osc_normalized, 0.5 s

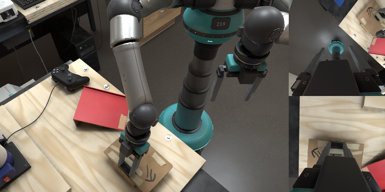R 535 -338 57, 23 -23 -95, -70 -71 0, 39. L 424 -51 270, 0 0 -100, 0 -100 0, 80. Camera 808 -286 782, -60 1 -80, 1 100 0

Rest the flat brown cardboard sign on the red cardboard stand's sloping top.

[-0.158, -0.097, 0.271, -0.048, 0.038, 0.151, 0.26, 0.000, 0.000, 0.000, 0.000, 0.000, 0.000, -1.00]
